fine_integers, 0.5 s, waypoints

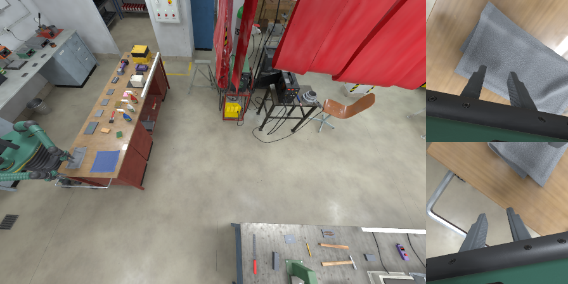R 523 -256 138, 0 24 -97, 65 74 18, 36. L 525 -61 124, -4 -4 -100, -36 93 -2, 40. Base. Camera 2165 -641 1745, 0 48 -88, 100 3 2
52339,-25610,13791,-10495,-28550,-3413,3613,52470,-6100,12393,5706,-30428,522,4018,0,0,0

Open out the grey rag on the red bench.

54192,-28964,13982,-6570,-29901,-3782,3613,54292,-11530,12147,222,-31385,-1,4018,4,-7,-2
